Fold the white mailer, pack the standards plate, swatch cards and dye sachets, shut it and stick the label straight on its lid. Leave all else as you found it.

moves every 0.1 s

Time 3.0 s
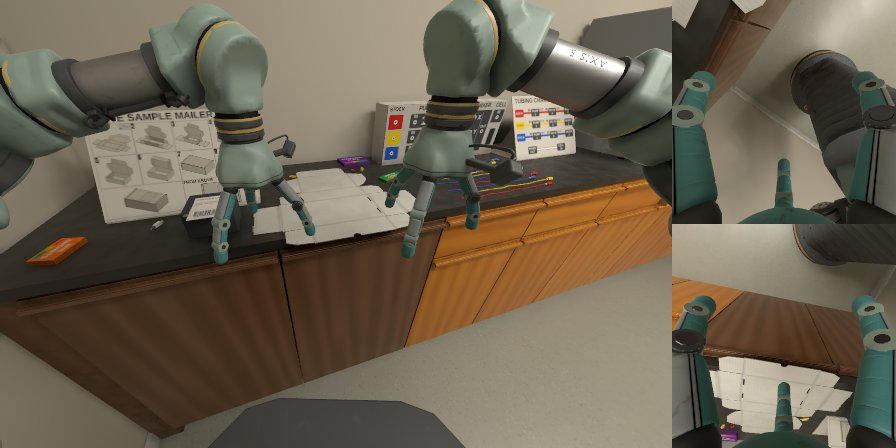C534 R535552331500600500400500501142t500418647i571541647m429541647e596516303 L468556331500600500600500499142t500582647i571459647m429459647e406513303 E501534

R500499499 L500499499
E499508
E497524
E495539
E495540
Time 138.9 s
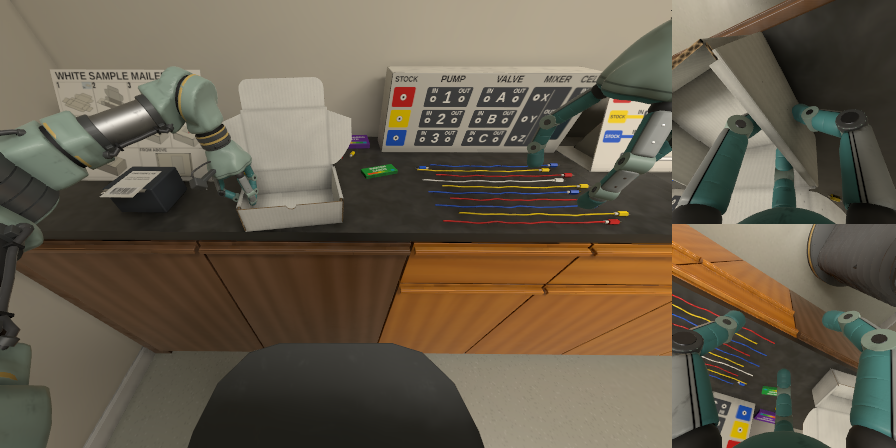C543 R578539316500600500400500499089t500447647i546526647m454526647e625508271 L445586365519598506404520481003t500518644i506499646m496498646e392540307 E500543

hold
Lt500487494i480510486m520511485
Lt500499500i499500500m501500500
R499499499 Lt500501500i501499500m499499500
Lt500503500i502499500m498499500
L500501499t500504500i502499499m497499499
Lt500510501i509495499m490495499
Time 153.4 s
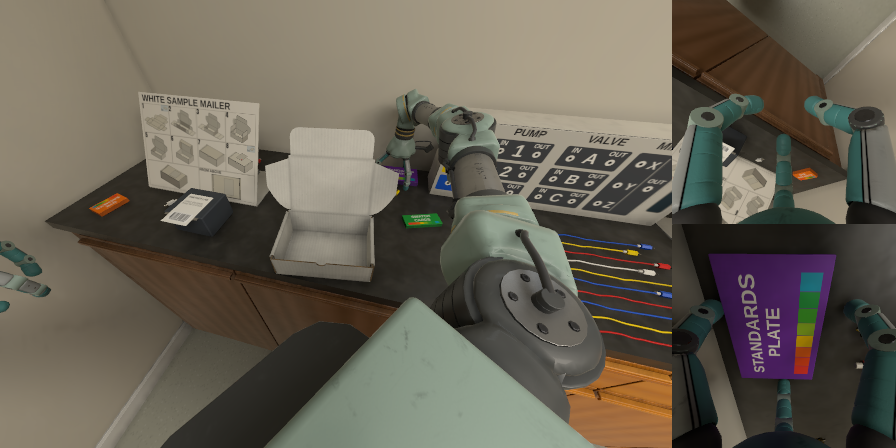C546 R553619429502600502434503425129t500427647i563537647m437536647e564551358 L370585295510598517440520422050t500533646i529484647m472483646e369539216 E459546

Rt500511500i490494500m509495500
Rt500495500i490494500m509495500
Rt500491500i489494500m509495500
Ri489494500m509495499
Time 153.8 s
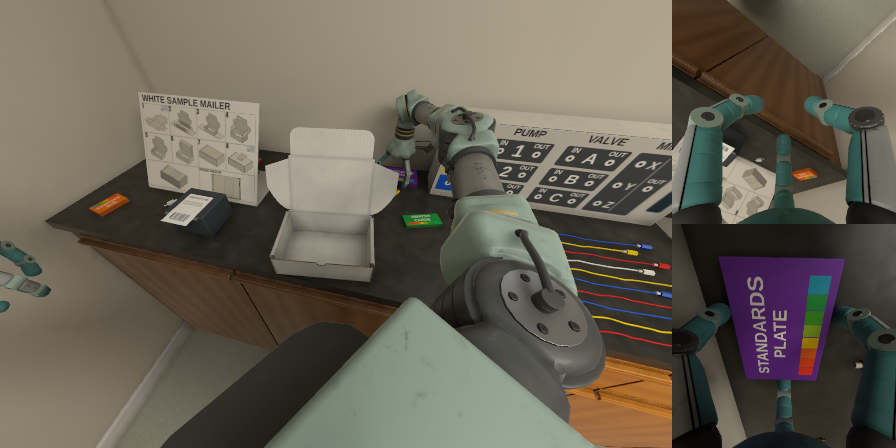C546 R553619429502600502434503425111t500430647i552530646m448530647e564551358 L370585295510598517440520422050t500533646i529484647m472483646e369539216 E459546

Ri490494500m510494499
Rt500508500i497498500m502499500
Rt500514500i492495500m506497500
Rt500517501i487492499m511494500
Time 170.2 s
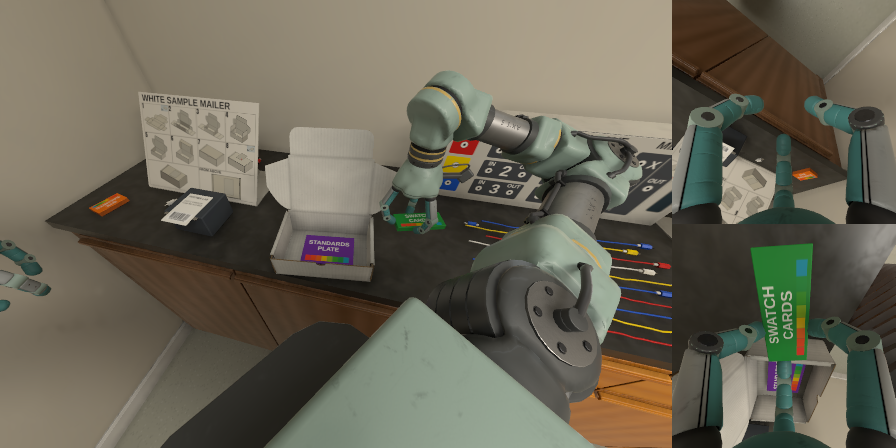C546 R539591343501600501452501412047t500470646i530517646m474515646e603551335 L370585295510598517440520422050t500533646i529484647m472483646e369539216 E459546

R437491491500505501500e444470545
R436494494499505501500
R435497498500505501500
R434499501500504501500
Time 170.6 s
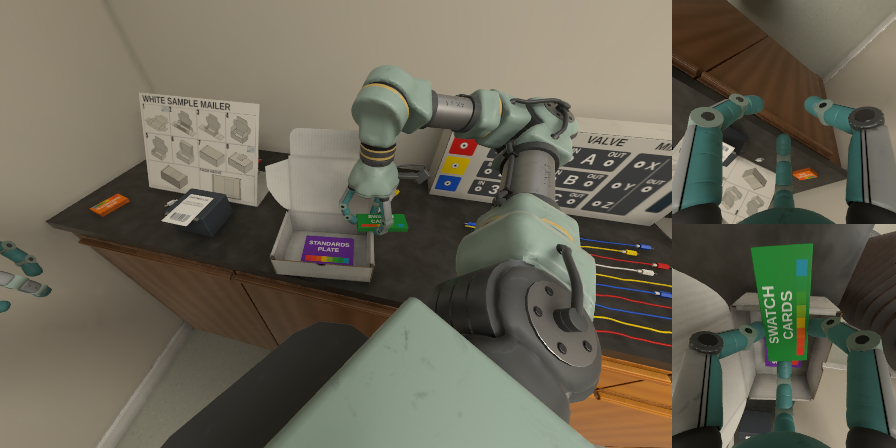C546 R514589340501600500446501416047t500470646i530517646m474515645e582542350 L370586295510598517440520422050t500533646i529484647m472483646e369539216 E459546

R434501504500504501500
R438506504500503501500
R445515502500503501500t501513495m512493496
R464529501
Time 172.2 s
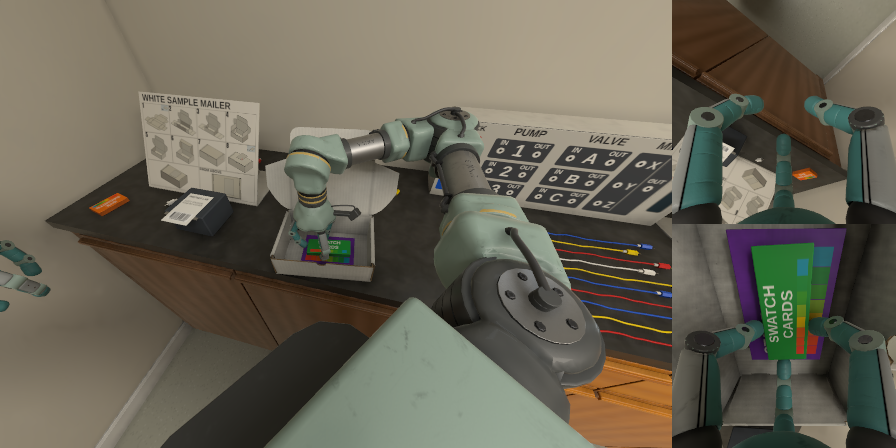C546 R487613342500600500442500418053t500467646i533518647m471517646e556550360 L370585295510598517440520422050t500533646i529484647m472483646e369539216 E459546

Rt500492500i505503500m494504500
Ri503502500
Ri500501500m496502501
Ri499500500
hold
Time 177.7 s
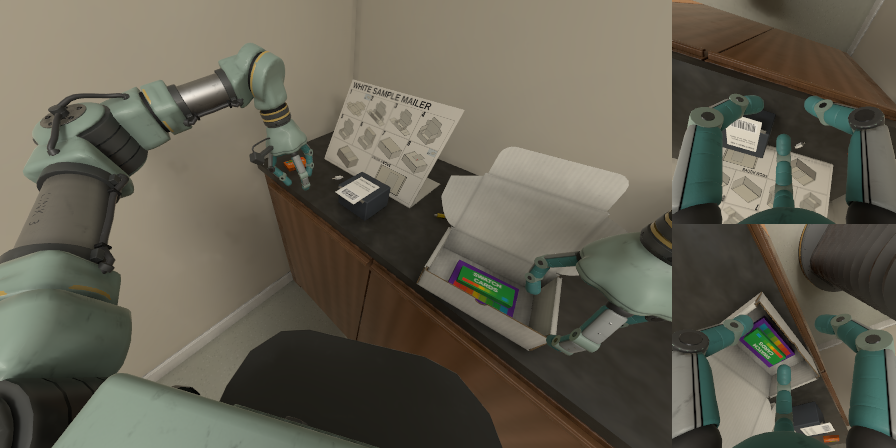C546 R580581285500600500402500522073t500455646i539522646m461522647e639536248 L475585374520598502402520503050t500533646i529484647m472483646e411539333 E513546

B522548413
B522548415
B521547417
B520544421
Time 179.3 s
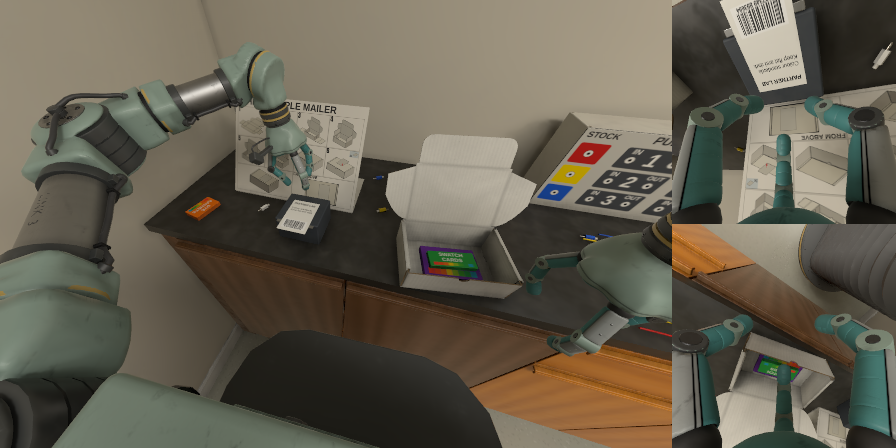C546 R580581285500600500402500522073t500455646i539522646m461522647e640536250 L475585374520598502402520503050t500533646i529484647m472483646e410539329 E513546

hold
hold
hold
hold
hold
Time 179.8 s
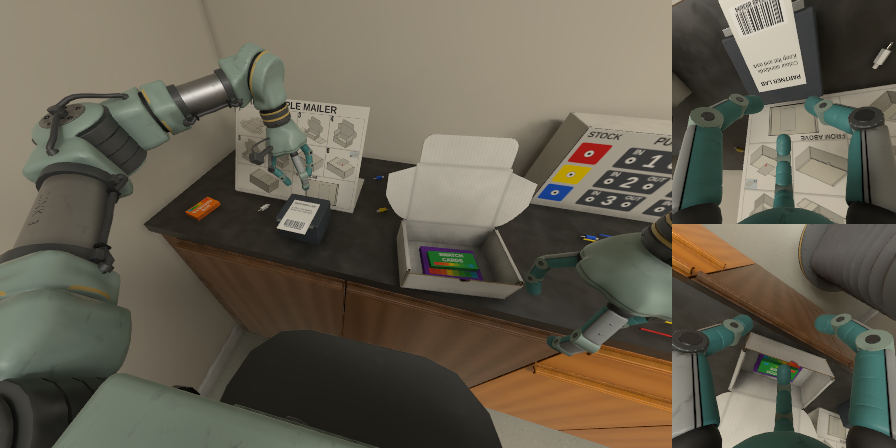C546 R580581285500600500402500522073t500455646i539522646m461522647e640536250 L475585374520598502402520503050t500533646i529484647m472483646e410539329 E513546

hold
L479499499500500501500t500503500i503498500m497499500
L458498499500499503500t500505500i504497500m496498500
L441497500500498504500t500506500i505497500m494497500
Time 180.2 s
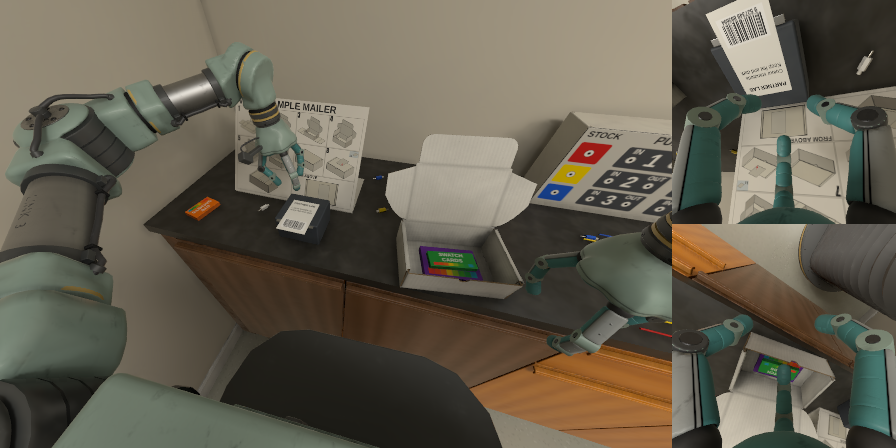C546 R580581285500600500402500522073t500455646i539522646m461522647e640536250 L469585374518598502402518502055t500536646i531482647m470482646e406539327 E513546

L439496500499498504500m496498500
L440497500499499504500t500506500i505497500m494497500
L441498499499499504500t500504500m496498500
L442499500500499505500t500507500i506496500m494496500
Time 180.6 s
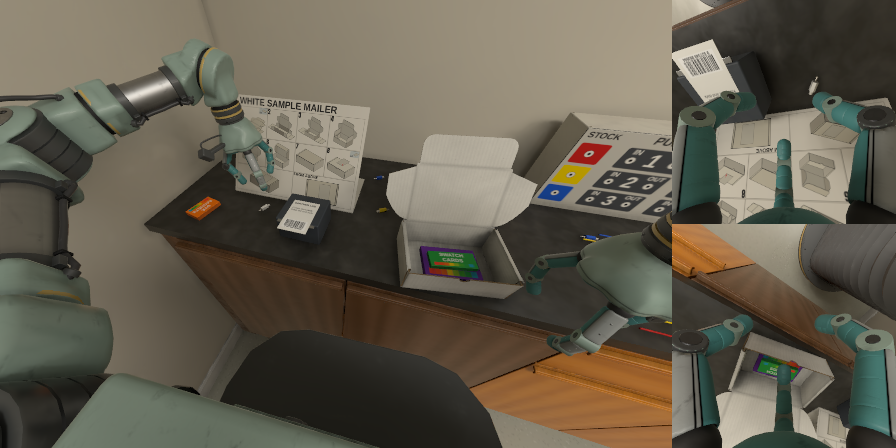C546 R580581285500600500402500522073t500455646i539522646m461522647e640536250 L445584374513599501401513500069t500543646i536479647m463479646e396537320 E513546

L442500501500498505500t500504500i504498500m497498500
L442503503500498505500t500506500i506497500m494497500
L443507505499498504500i504498500m496498500
L445513509500499504500t500505500i505497500m495497500
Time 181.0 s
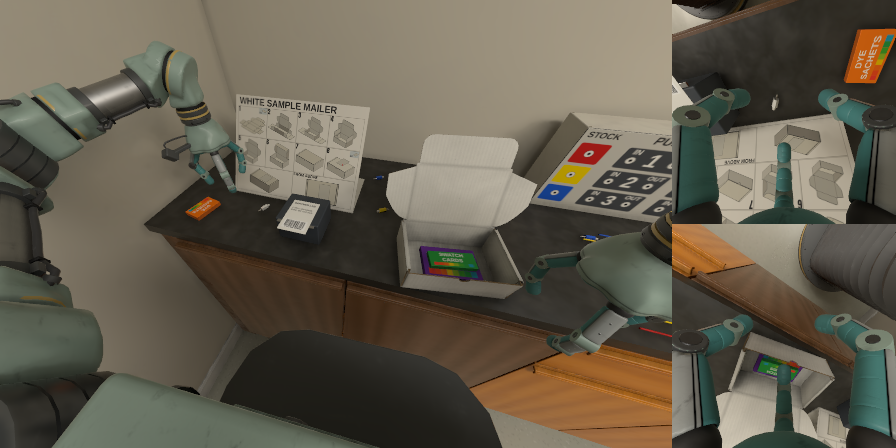C546 R580581285500600500402500522073t500455646i539522646m461522647e640536250 L425586376508600501400508498081t500549646i542476647m458476646e388537314 E513546

L446518512500499504500
L447521515500499504500t500505500i504497500m496497500
L447521516500499504500i503498500
L448521516500499504500t500505500i504498500m496498500
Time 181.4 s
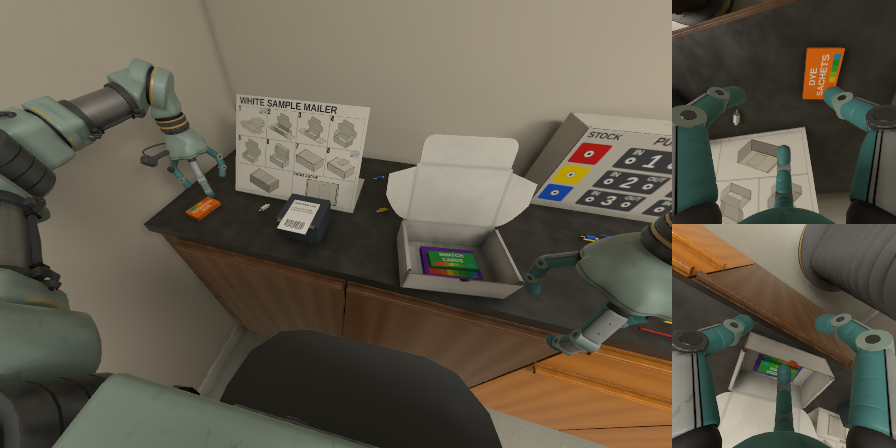C546 R581581285500600500402500522073t500455646i539522646m461522647e640536250 L405594381504600500400504497091t500554646i546473647m454473646e386540312 E513546

L452520515500499504500t500503500
L467513510500499503500
L484506504
hold
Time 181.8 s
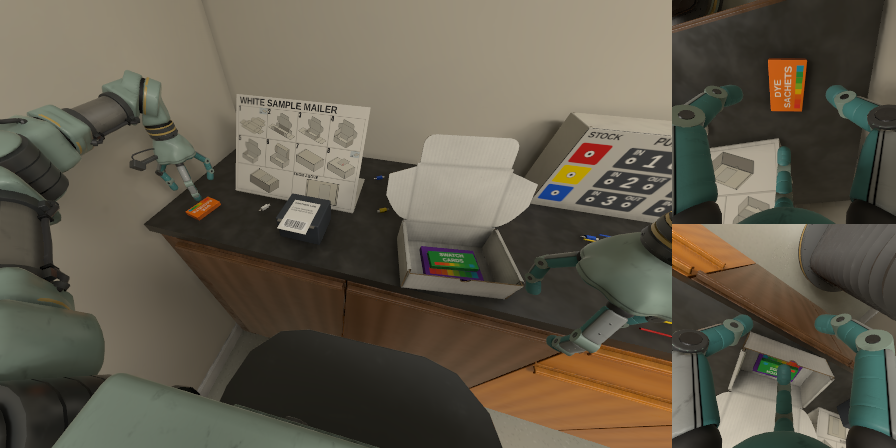C546 R581581285500600500402501522073t500455646i539522646m461522647e641536250 L394599385501600500400501496096t500556646i548472647m452472646e388542314 E513546

hold
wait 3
L501498499
hold
hold
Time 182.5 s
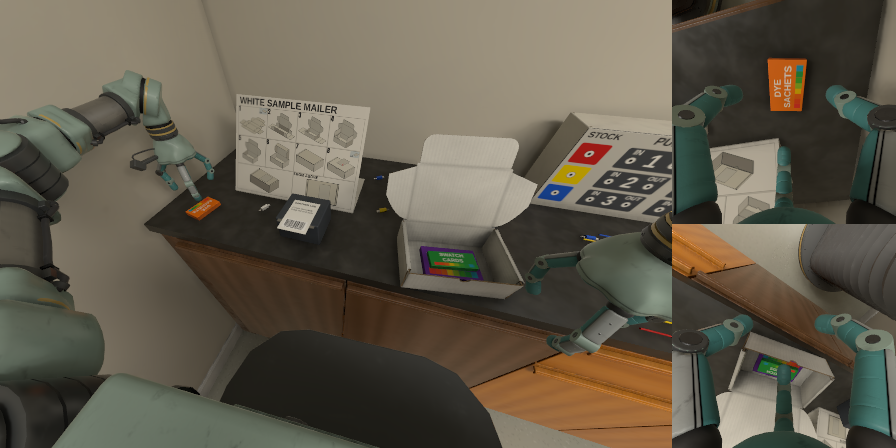C546 R581581285500600500402500522073t500455646i539522646m461522647e640536250 L394599385501600500400501496096t500556646i548472647m452472646e388542314 E513546

L500516500t500499500
L499534501
L498545502500500501500
L499541502
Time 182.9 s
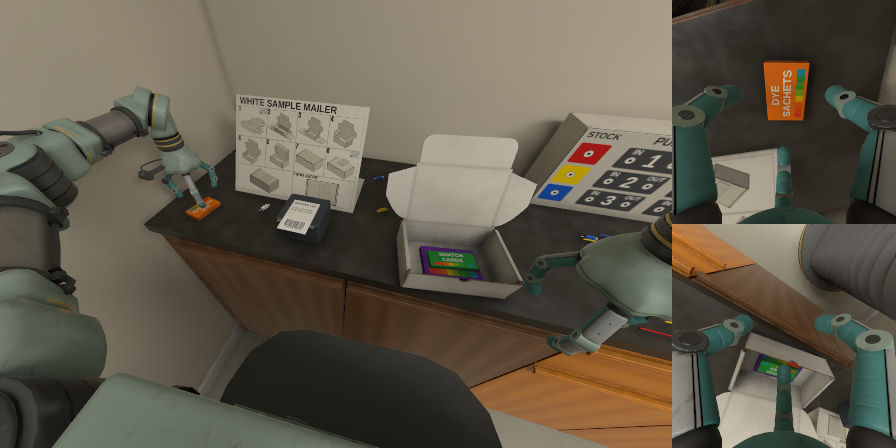C546 R580581285500600500402500522073t500455646i539522646m461522647e640536250 L394608386500600500400500496095t500555646i548472647m452472646e388547315 E513546

L500532501
L501524500
L501513499
hold
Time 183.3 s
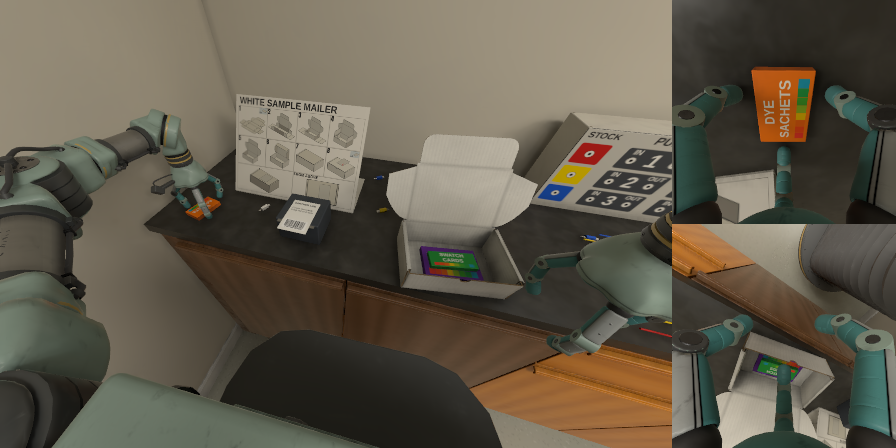C546 R580581285500600500402500522073t500455646i539522646m461522647e640536250 L394618386500600500400500496095t500555646i548472647m452472646e388552315 E513546

hold
hold
Li500499500
Lt500496500i496502500m504502500
Lt500489500i489506500m511506500
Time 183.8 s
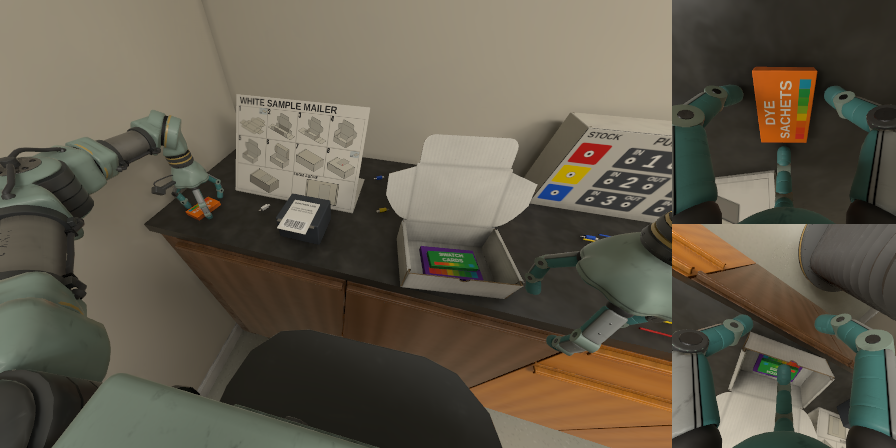C546 R581581285500600500402500522073t500455646i539522646m461522647e640536250 L394618386500600500400500496092t500553646i548473646m453473646e388552316 E513546

Lt500489500
Lt500488500i489506500m511506500
Lt500489500i489506500m510506500
Lt500489500i489506500m510506500
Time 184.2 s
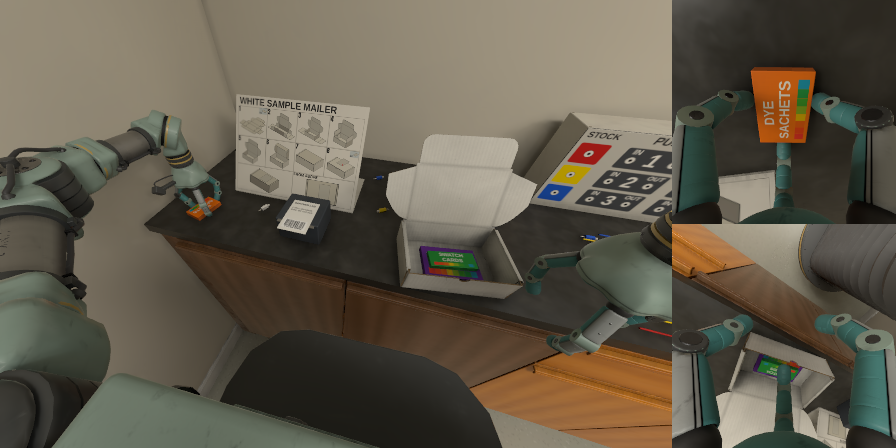C546 R580581285500600500402500522073t500455646i539522646m461522647e640536250 L394618386500600500400500496064t500538647i536479647m466480646e388552316 E513546

Lt500488500i489506500m510506500
Lt500498499i497502499m503502499
Lt500494498i490506497m509505497
Lt500489496i483510495m515509495
Lt500487496i482511495m516509495
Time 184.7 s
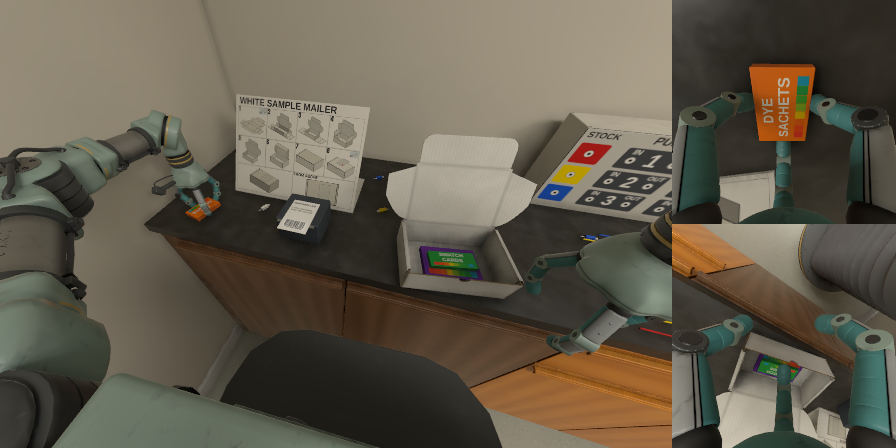C546 R580581285500600500402500522073t500455646i539522646m461522647e640536250 L394618386500600500400500496058t500536647i534480646m470482646e388552316 E513546

Lm512507496
hold
L500500499i484512495
Li485512495
hold
L500498499
L500486498
L500473497i485513495m510506497
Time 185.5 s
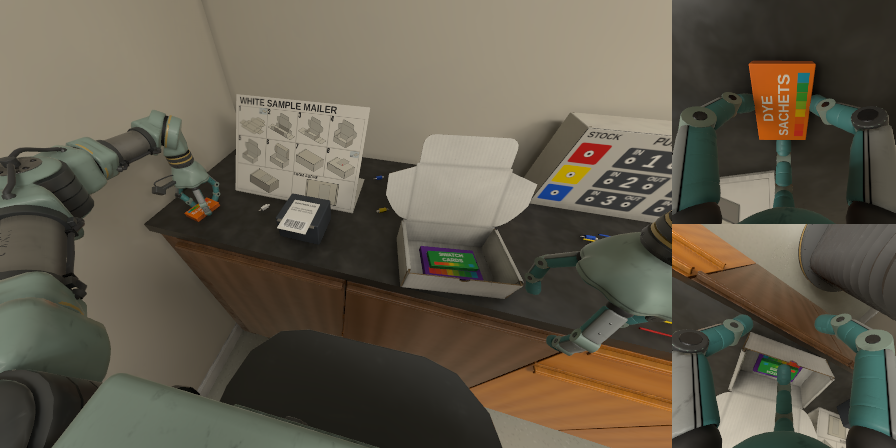C546 R580581285500600500402500522073t500455646i539522646m461522647e640536250 L394618386500600500400500496056t500536646i534480646m472483645e388552316 E513546

L503460494
L507455490
L510453487
L510456486t500487496i486514495
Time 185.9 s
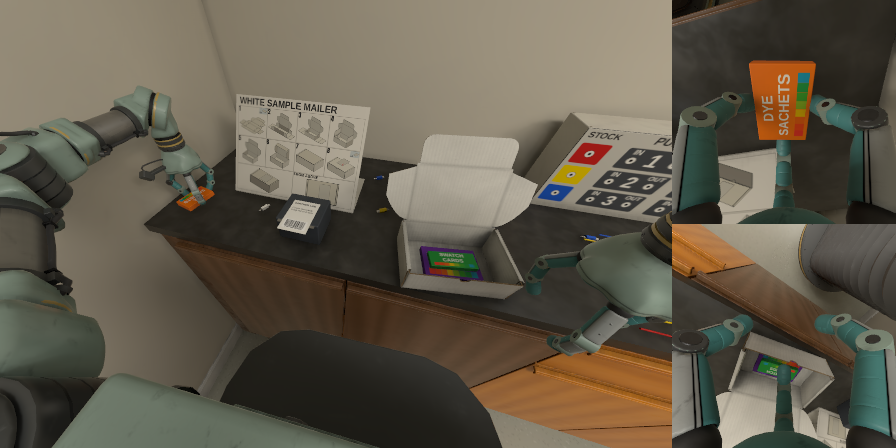C546 R580581285500600500402501522073t500455646i539522646m461522647e640536250 L395605384500600501400500496056t500536646i534480646m472484645e386545313 E513546

L507469490
hold
hold
L500499499
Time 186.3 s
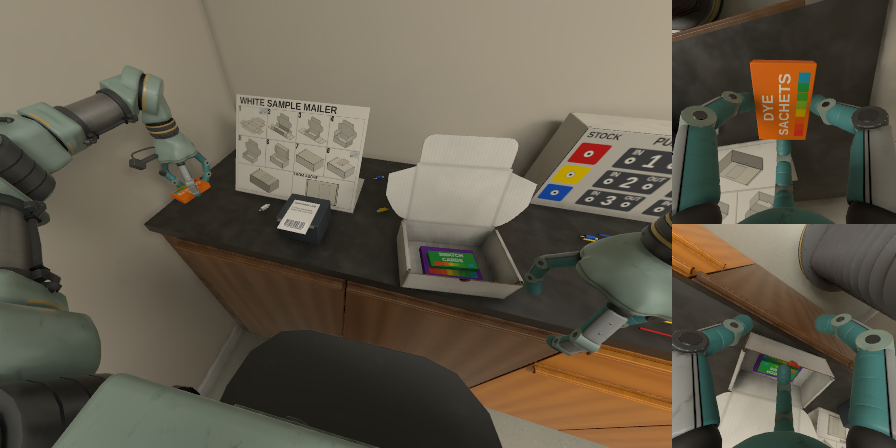C546 R581581285500600500402500522073t500455646i539522646m461522647e640536250 L397596382500600501400500496056t500536646i534481646m472484645e385541312 E513546

hold
L503497496500501500500
L517491485500507500500i486514495m508505497
L533483474500514500500
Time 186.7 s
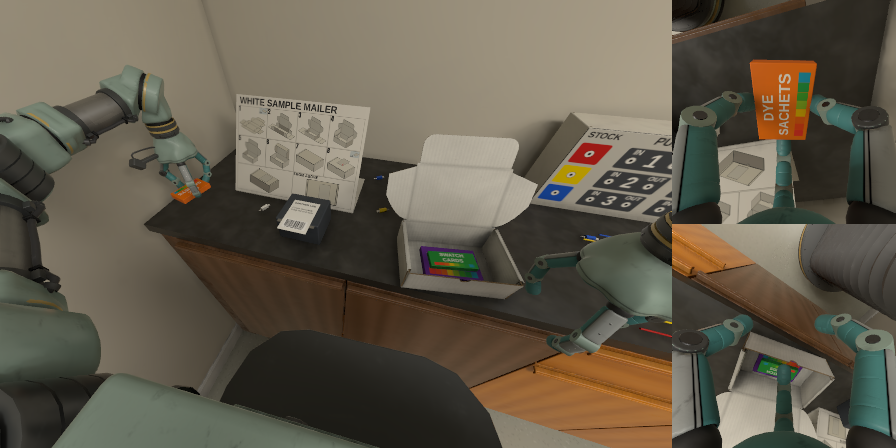C546 R581581285500600500402501522073t500455646i539522646m461522647e640536250 L399596381500600500400500498056t500536646i534481646m472484645e385541311 E513546

L545478466500519500500
L549476464500521500500
L550479464500521499500
L552481465499521499500e503488500
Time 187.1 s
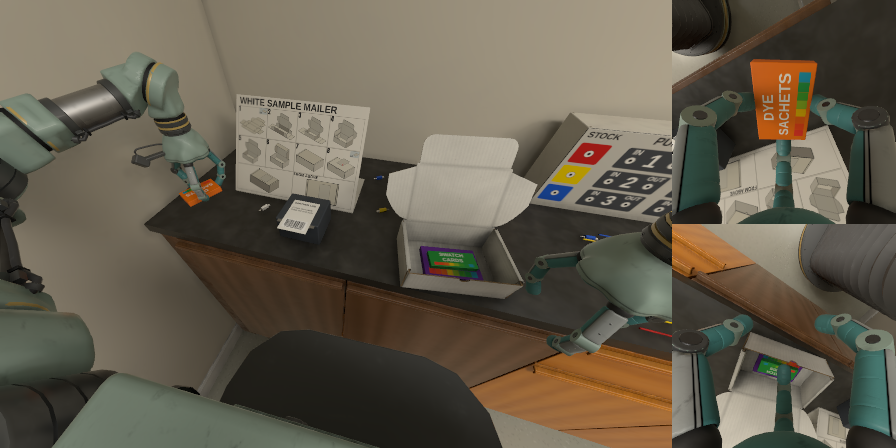C546 R581581285500600500402500522073t500455646i539522646m461522647e640536250 L415588369500600501402499522056t500536646i534481646m472484645e382538307 E513546

L552484466499521499500i486514495m507505498
L553486469499521500500
L555489473499522500500
L559492477500522500500
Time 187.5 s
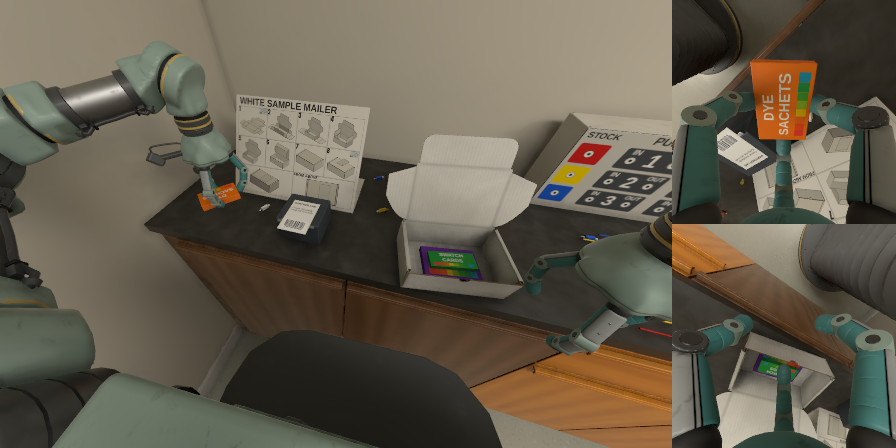C546 R581581285500600500402500522073t500455646i539522646m461522647e640536250 L434584359500600500411500546056t500536646i534481646m472484645e385534310 E513546

L561495479500521499500m506505498
L562497480500521499500
L562498480499521499500
L563498480499521500500
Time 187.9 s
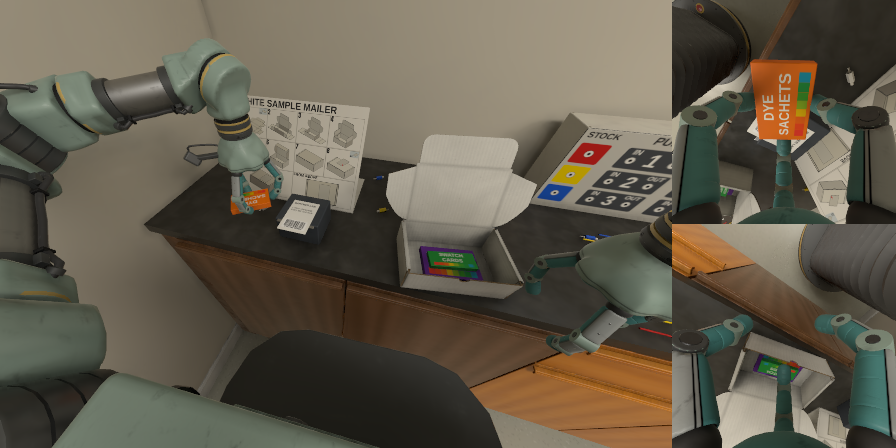C546 R580581285500600500402500522073t500455646i539522646m461522647e640536250 L456583352500600500427500568056t500536646i534481646m472484645e395532318 E513546

L563497481500521500500
L562498481500521500500t501487496m505505498
L561498480500521499500
L561499479500521499500
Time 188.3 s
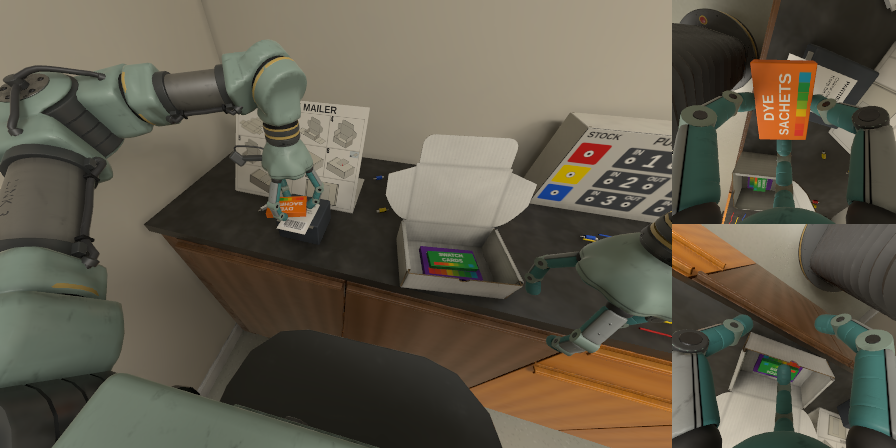C546 R580581285500600500402500522073t500455646i539522646m461522647e640536250 L479582346500600500447500585056t500537646i534482646m472484645e411530327 E513546

L561499480500521499500t501486496i485515494m505504499
L557499482500520499500
L539499488500514499500
L519499493t501487496i486515495
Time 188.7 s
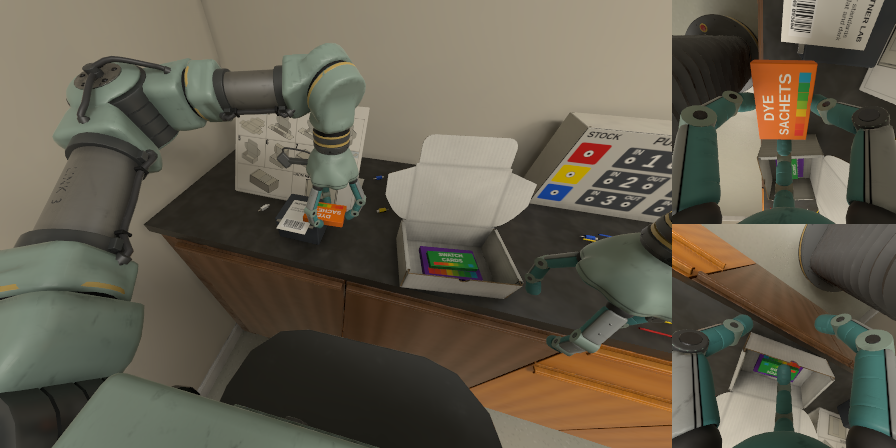C546 R580581285500600500402500522073t500455646i539522646m461522647e640536250 L499582340500600500468500595056t500537646i534482646m472484646e429528333 E513546

hold
hold
hold
hold
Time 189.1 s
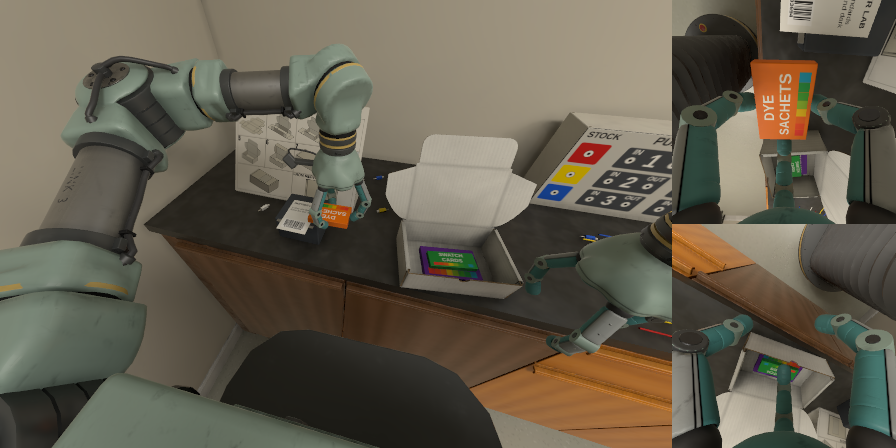C546 R580581285500600500402500522073t500455646i539522646m461522647e640536250 L500582340501600500470500595056t500537646i534482646m472484646e430528333 E513546

hold
L498499500
hold
hold
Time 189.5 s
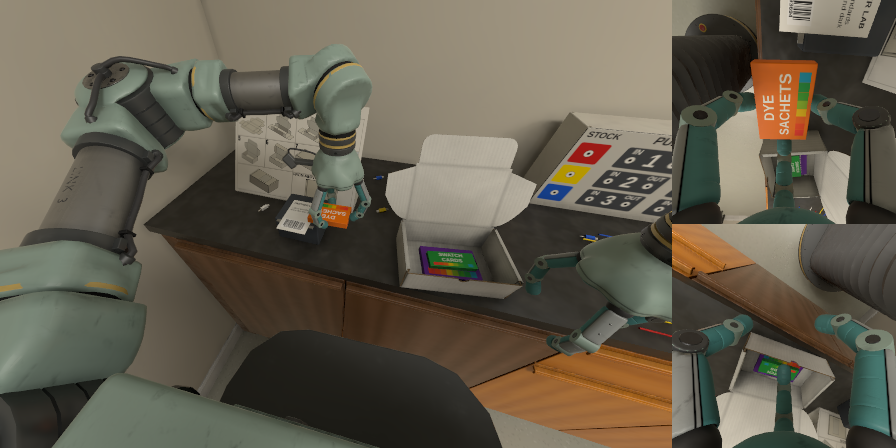C546 R580581285500600500402500522073t500455646i539522646m461522647e640536250 L500583340501600500470500595056t500537646i534482646m472484646e430528333 E513546

hold
hold
hold
hold
B499494501
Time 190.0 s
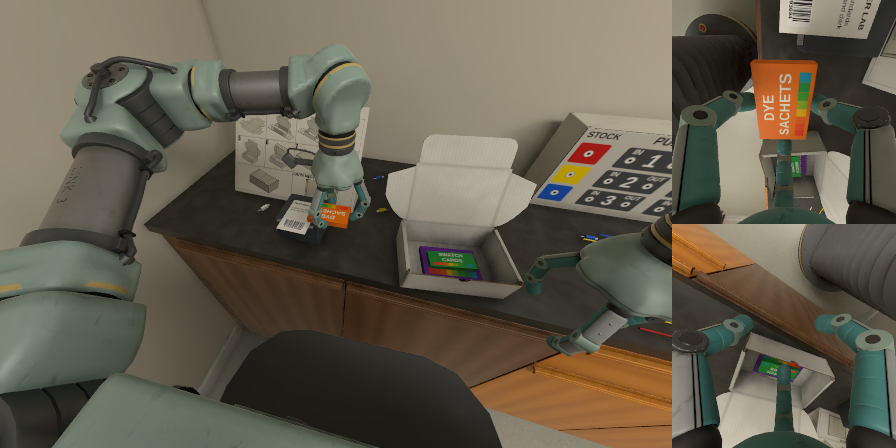C546 R580581285500600500402500522073t500455646i539522646m461522647e640536250 L500583340501600500469500595056t500537646i534482646m472484646e430528333 E513546

B498483504
B496469507
L505498497500500501500t501486496m504505498 B495458509
B493448511
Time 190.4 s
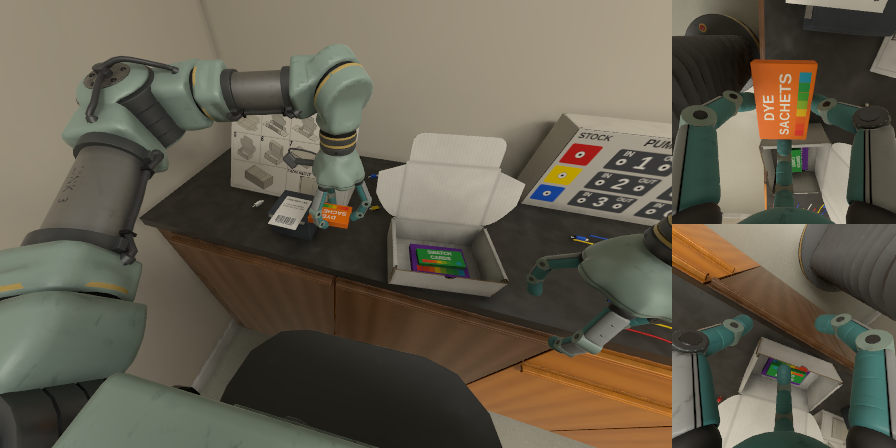C546 R581581284501600500402501522073t500455646i539522646m461522647e640536249 L501583340501600500469501595056t500537646i534482646m472484646e430528333 E513546

B493442513
B492439514
B492439513
B492442512
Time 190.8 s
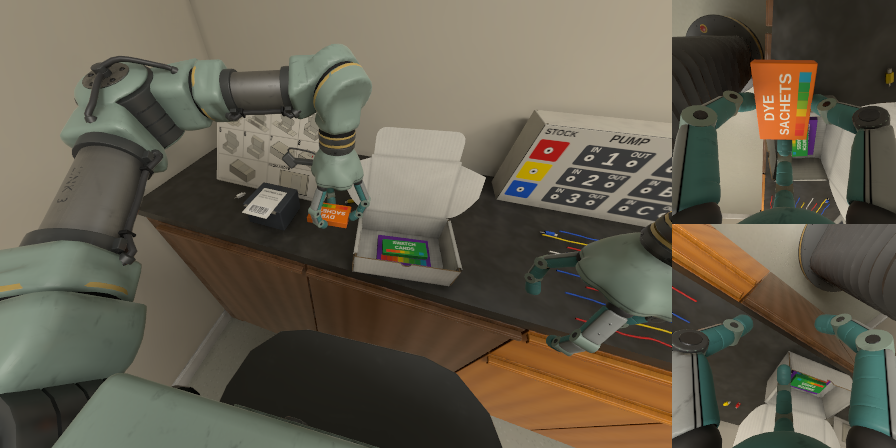C546 R580581285500600500402500522073t500455646i539522646m461522647e637536251 L500583340500600500469500595056t500537646i534482646m471485646e427528334 E513546

B494448511
L497499499 B495457510
B496468507
B497481504
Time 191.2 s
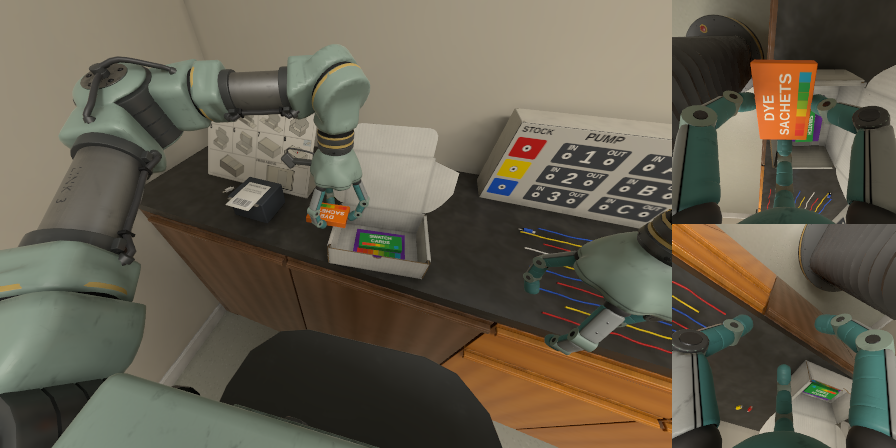C546 R579581285500600500402500522073t500455646i539522646m461522647e637536252 L499583340500600500469500595056t500537646i534482646m471485646e426528334 E513546

hold
hold
hold
hold
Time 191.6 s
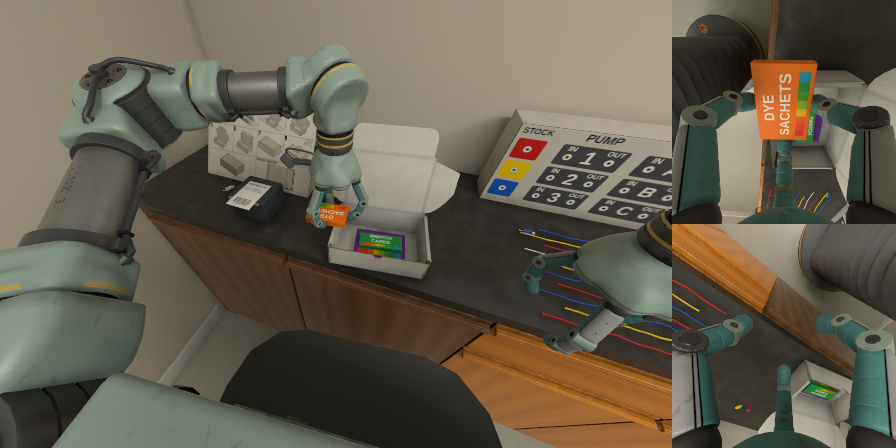C546 R580581285501600500402501522073t500455646i539522646m461522647e640536251 L499583340501600500469501595056t500537646i534482646m471485646e429528332 E513546

hold
hold
hold
hold
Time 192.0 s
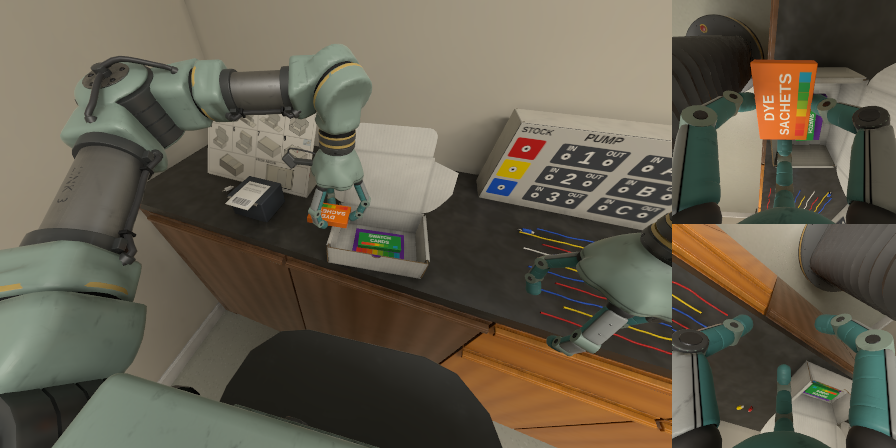C546 R580581285500600500402500522073t500455646i539522646m461522647e639536250 L500583340500600500469500595056t500537646i534482646m471485646e429528333 E513546

hold
L517503503
L539506506
L556510508
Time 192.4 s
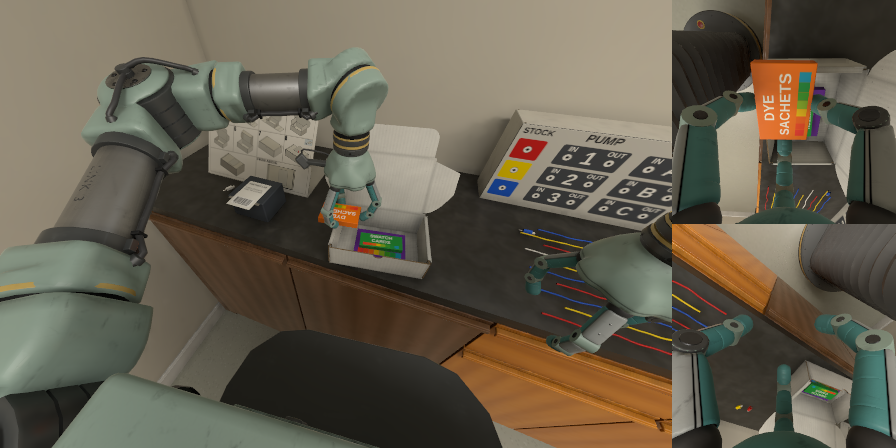C546 R581581285501600500402501522073t500455646i539522646m461522647e641536250 L508584342500600499469501595056t500537646i534482646m471485646e436529334 E513546

L558512508
L556515509
L550519509
L535529506
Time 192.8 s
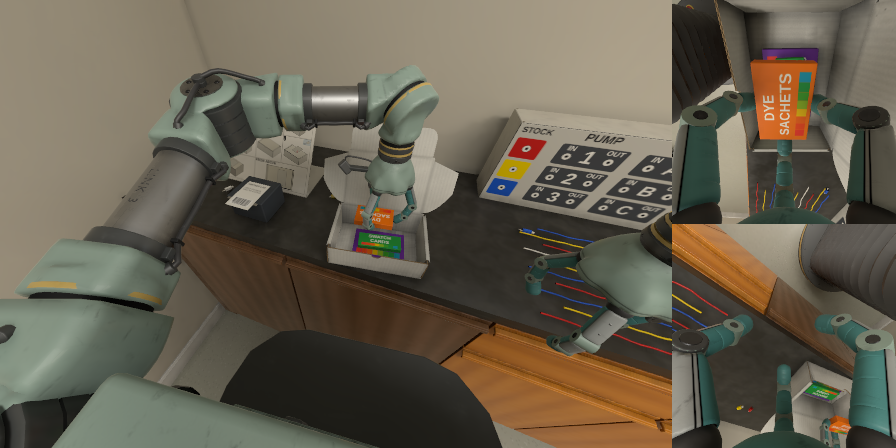C546 R580581285500600500402500522073t500455646i539522646m461522647e639536250 L527590345500600499470501595056t500537646i534482646m471485646e455532335 E513546

L519538503501499499500
L507541500
L502538500
L500532500
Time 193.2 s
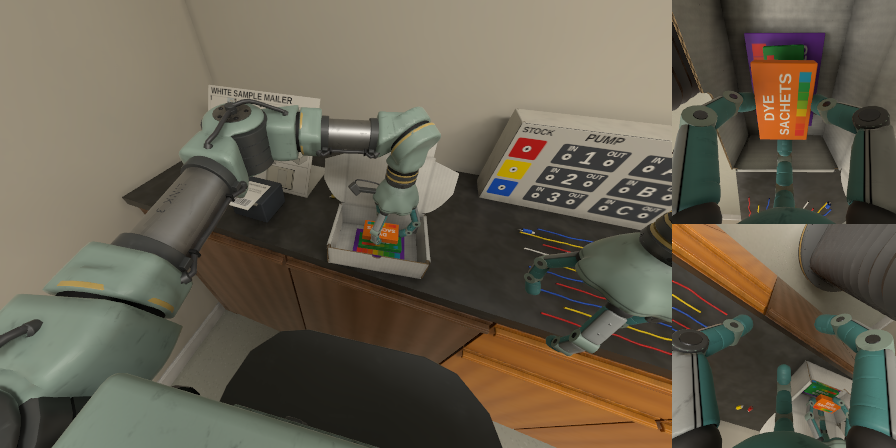C546 R580581285500600500402500522073t500455646i539522646m461522647e640536250 L531604346500600500469500595056t500537646i534482646m471485646e461541336 E513546

L500525500
L500515499
L499506499t501490497i489510496m503503499
Lt500497499i496504499m501501500
